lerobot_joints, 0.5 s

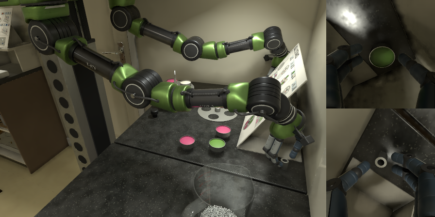R joints 2 60 41 33 -64 132, 853 -184 900, 13 7 -99, -75 -64 -14, 35, tips 0 -27 145, 12 26 146, -12 26 147. L joints 5 61 43 -29 -73 -131, 825 339 920, 6 -1 -100, 61 79 3, 59, tips 0 39 145, 12 -38 146, -12 -38 146. Torso joints 504. Base. Camera 771 -762 1353, -41 78 -48, 90 43 -7
{"right_j1.pos": 2.0, "right_j2.pos": 59.8, "right_j3.pos": 40.6, "right_j4.pos": 32.6, "right_j5.pos": -64.0, "right_j6.pos": 132.1, "right_grip.pos": 28, "right_thumb_x.pos": 0.0, "right_thumb_y.pos": -26.8, "right_thumb_z.pos": 145.2, "right_index_x.pos": 11.5, "right_index_y.pos": 25.8, "right_index_z.pos": 146.4, "right_middle_x.pos": -11.5, "right_middle_y.pos": 25.7, "right_middle_z.pos": 146.6, "left_j1.pos": 5.4, "left_j2.pos": 60.9, "left_j3.pos": 43.4, "left_j4.pos": -28.6, "left_j5.pos": -73.5, "left_j6.pos": -131.0, "left_grip.pos": 47, "left_thumb_x.pos": 0.0, "left_thumb_y.pos": 38.8, "left_thumb_z.pos": 144.9, "left_index_x.pos": 11.5, "left_index_y.pos": -37.5, "left_index_z.pos": 146.2, "left_middle_x.pos": -11.5, "left_middle_y.pos": -37.9, "left_middle_z.pos": 146.4, "t1.pos": 504.2, "forward.pos": 0.0, "left.pos": 0.0, "turn_left.pos": 0.0}

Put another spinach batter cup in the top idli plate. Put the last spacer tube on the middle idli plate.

{"right_j1.pos": 1.9, "right_j2.pos": 60.3, "right_j3.pos": 37.7, "right_j4.pos": 33.2, "right_j5.pos": -62.0, "right_j6.pos": 130.7, "right_grip.pos": 28, "right_thumb_x.pos": 0.0, "right_thumb_y.pos": -26.8, "right_thumb_z.pos": 145.3, "right_index_x.pos": 11.5, "right_index_y.pos": 26.1, "right_index_z.pos": 147.1, "right_middle_x.pos": -11.5, "right_middle_y.pos": 26.0, "right_middle_z.pos": 147.3, "left_j1.pos": 5.3, "left_j2.pos": 63.4, "left_j3.pos": 35.5, "left_j4.pos": -28.5, "left_j5.pos": -67.5, "left_j6.pos": -126.2, "left_grip.pos": 47, "left_thumb_x.pos": 0.0, "left_thumb_y.pos": 39.1, "left_thumb_z.pos": 144.9, "left_index_x.pos": 11.5, "left_index_y.pos": -37.9, "left_index_z.pos": 146.2, "left_middle_x.pos": -11.5, "left_middle_y.pos": -38.2, "left_middle_z.pos": 146.4, "t1.pos": 504.2, "forward.pos": 0.1, "left.pos": 0.1, "turn_left.pos": 0.0}
